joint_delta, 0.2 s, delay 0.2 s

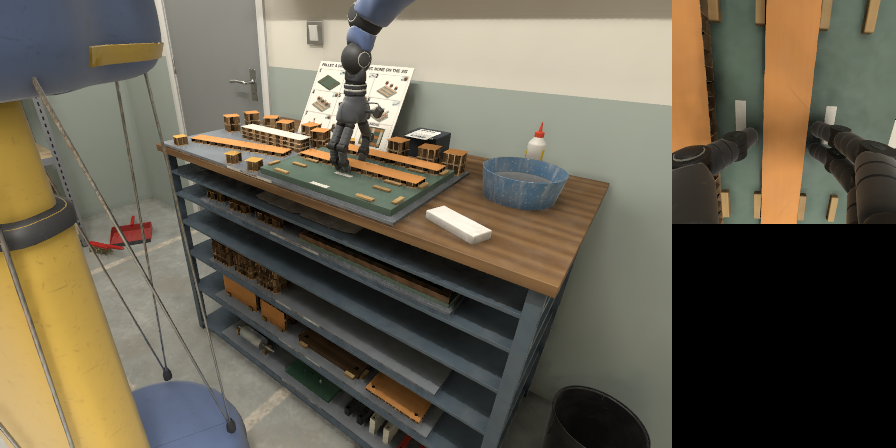R joints 90 69 -123 119 -60 -16 -20, 525 -450 932, 0 0 -100, -92 39 1, 67, tips 0 -46 176, 15 44 177, -15 45 177. Torso joints 921. Base. Camera -479 -688 1267, 85 24 -46, 28 -96 1

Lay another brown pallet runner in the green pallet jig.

R512506508514481506510496t500505500i500496500m500497500 B500500500
